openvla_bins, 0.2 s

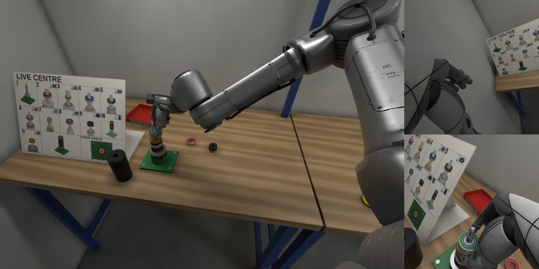R -153 -14 627, -37 78 51, -35 -62 70, 18, tips 15 27 134, 17 75 135, 7 47 80, -11 44 71. L -630 -37 124, 0 75 66, 34 62 -70, 104, tips 9 10 133, 25 -112 135, 7 -113 135, -11 -113 131. Base. Head -20 41. Camera 557, 0 -75 -66

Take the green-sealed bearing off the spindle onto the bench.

128 128 128 128 128 128 5 128 135 127 129 121 126 128 128 127 128 128 127 128 128 128 128 128 128 255 128 128 128 128 128 128 128 128 128 128 128 128 128 128 128 128 128
